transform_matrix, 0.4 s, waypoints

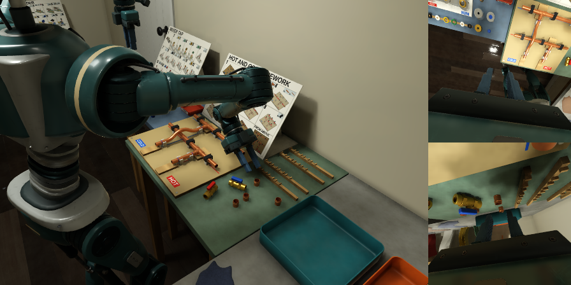R 399 -379 62, -31 -73 -61, 92 -39 0, 31. L 444 151 363, 0 0 -100, -40 -92 0, 30. Base. Camera -301 -658 683, 70 43 -58, 53 -85 1
right matrix: 0.238 0.919 -0.314 0.399 0.562 -0.394 -0.727 -0.379 -0.792 -0.004 -0.610 0.062; gripper: 0.031
left matrix: 0.917 -0.399 0.002 0.444 -0.399 -0.917 0.000 0.151 0.002 -0.001 -1.000 0.363; gripper: 0.030
base: 0.000 0.000 0.000

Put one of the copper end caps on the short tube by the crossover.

right matrix: 0.240 0.919 -0.312 0.395 0.564 -0.394 -0.726 -0.388 -0.790 -0.002 -0.613 0.044
left matrix: 0.916 -0.400 0.001 0.444 -0.400 -0.916 0.000 0.151 0.001 0.000 -1.000 0.363
